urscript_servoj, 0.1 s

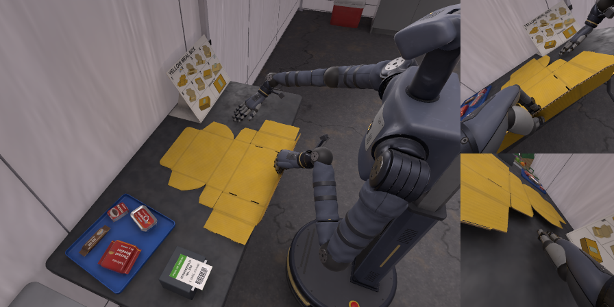R joints 49 39 -53 39 112 -57 -84, 627 -351 747, 8 12 -99, 55 82 15, 30, tips 55 104 74, 27 144 97, 4 154 101, -18 145 98, -40 122 85. L joints 9 18 -58 130 -15 -84 56, 373 -13 845, 14 -19 -97, -98 12 -17, 0, tips 15 -38 124, 21 -50 125, 5 -50 124, -13 -48 121, -27 -49 109. Torso joints 701. Base. Camera 260 770 1759, 28 -62 -73, -92 -38 -3
servoj([0.8507, 0.6771, -0.9212, 0.6728, 1.9587, -1.0002, -1.4738]) # right
rq_move(176) # right
set_thumb([0.055, 0.104, 0.074]) # right
set_index([0.027, 0.144, 0.097]) # right
set_middle([0.004, 0.154, 0.101]) # right
set_ring([-0.018, 0.145, 0.098]) # right
set_little([-0.040, 0.122, 0.085]) # right
servoj([0.1585, 0.3114, -1.0151, 2.2623, -0.2671, -1.4673, 0.9814]) # left
rq_move(255) # left
set_thumb([0.015, -0.038, 0.124]) # left
set_index([0.021, -0.050, 0.125]) # left
set_middle([0.005, -0.050, 0.124]) # left
set_ring([-0.013, -0.048, 0.121]) # left
set_little([-0.027, -0.049, 0.109]) # left
set_torso([0.701])
set_base([0.000, 0.000, 0.0000])

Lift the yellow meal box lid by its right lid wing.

servoj([0.8835, 0.6025, -0.8927, 0.5116, 1.9808, -1.0374, -1.5800]) # right
set_index([0.026, 0.143, 0.097]) # right
servoj([0.1505, 0.3286, -0.9918, 2.2866, -0.2368, -1.4479, 0.9910]) # left
set_thumb([0.019, -0.068, 0.109]) # left
set_index([0.019, -0.031, 0.116]) # left
set_middle([0.005, -0.046, 0.122]) # left
set_ring([-0.012, -0.043, 0.120]) # left
set_base([0.000, 0.000, 0.0002])
